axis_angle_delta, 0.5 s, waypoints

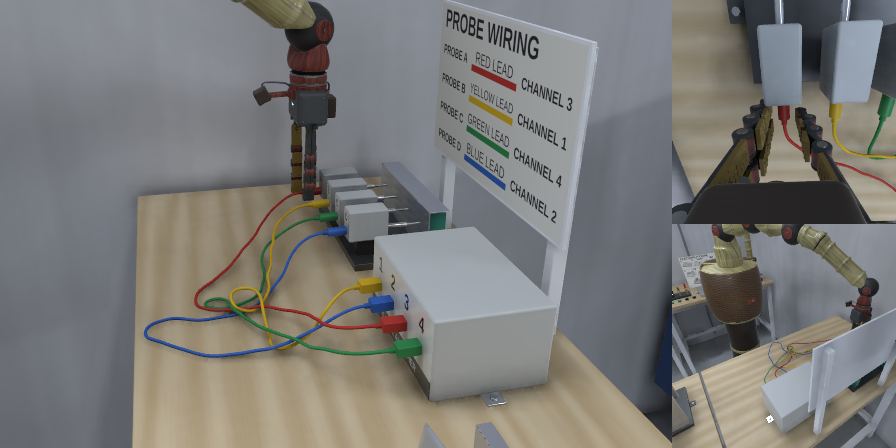R 812 194 67, -3 0 -100, -22 -98 0, 27. Camera 324 -892 515, 41 82 -40, 89 -45 0

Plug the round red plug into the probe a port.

position: -3.8 0.8 6.9; rotation: 0.07 -1.00 0.00 1.8; gripper: 6.0
